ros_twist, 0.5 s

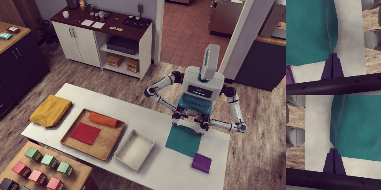R 306 -120 44, -5 0 -100, 100 -1 -5, 2. L 313 125 42, -6 0 -100, -100 1 6, 2. Base. Camera 1354 -13 1721, -59 -25 -77, -39 92 -1

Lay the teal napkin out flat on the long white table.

right_twist: {linear: {x: 0.092, y: -0.001, z: 0.063}, angular: {x: 0.01, y: 0.24, z: 0.00}}
right_gripper: {position: 0.003}
left_twist: {linear: {x: 0.087, y: -0.001, z: 0.064}, angular: {x: 0.00, y: 0.24, z: 0.00}}
left_gripper: {position: 0.002}
cmd_vel: {linear: {x: 0.000, y: 0.000}, angular: {z: 0.000}}
